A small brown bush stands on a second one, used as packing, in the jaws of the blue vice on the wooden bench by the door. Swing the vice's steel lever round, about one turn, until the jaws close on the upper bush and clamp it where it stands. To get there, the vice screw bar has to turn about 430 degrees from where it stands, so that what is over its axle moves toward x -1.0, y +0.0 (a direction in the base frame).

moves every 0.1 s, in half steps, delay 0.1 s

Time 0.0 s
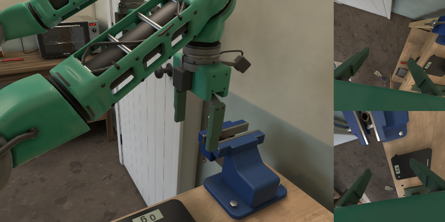C528 R517567358500600500548500412104e449537300 L479554427500600500548500412104e395526402

hold
B503505505
B509516518
B517530535
B523540547
B524543549
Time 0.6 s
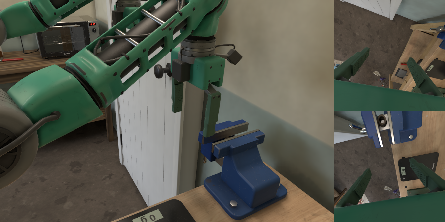C528 R516567378500600500555500417104e453537316 L472554444500600500555500417104e391526412

B520536541
B513523526
hold
hold
hold
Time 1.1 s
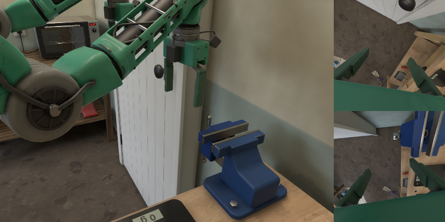C528 R513567399500600500562500421104e456537331 L464554461500600500562500421104e386526422

hold
hold
hold
R503500505495498497460 L500500508
R505502512487494493460 L499500520
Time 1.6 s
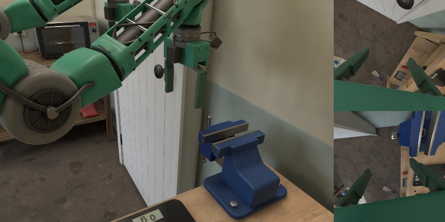C528 R513567398501600499562499422104e456537331 L464554461500600500562500421104e386526422

R509502523477490486460e509494515 L497500536e507490506
R513506528470488482500 L494500546
R514510533466486479460 L493502552
R517514531464486478460 L492500556
R518518527464486478460 L488500555
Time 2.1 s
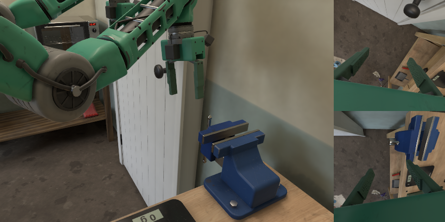C528 R516569405516596476567472432076e461533341 L463554472500600500562500421104e389525425

R518520525464486478460 L486500556
R519524521466484479460 L486500556
R518526519466484479460 L486500554
R521528516466484479460 L485500550
R521528514466486479460 L484500547
